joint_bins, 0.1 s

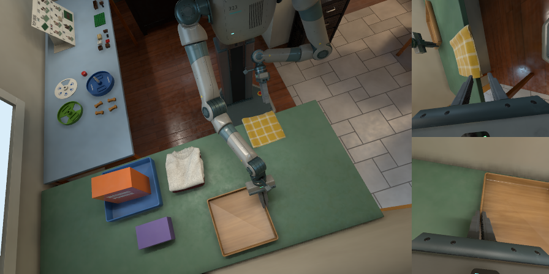R joints 44 3 -30 49 10 -56 21, 862 -138 33, 57 2 -82, 4 -100 1, 6. L joints 15 28 -103 127 -44 -102 1, 299 70 31, 78 -4 -63, -62 3 -78, 44. Torso joints 835. Base. Camera 949 -268 1244, -40 -5 -91, 24 96 -16

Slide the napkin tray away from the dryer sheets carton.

127 125 127 129 124 126 132 0 128 128 128 128 128 128 128 88 128 128 128 128
